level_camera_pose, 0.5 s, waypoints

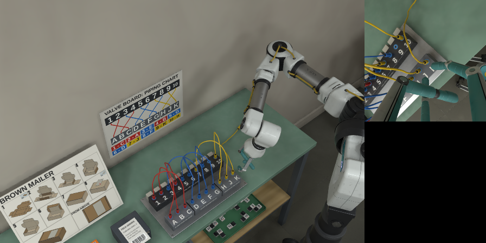R 218 1413 1047, -24 94 26, 70 35 -63, 49, tips 0 53 154, 17 10 200, -17 10 199. Base. Camera 1565, -1 74 67, 100 2 0
R555853512476594526570535437049t500500500i500500500m500500500 B500500500

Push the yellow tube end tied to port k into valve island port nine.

R553844542500600501598500481049t500500501 B500500501
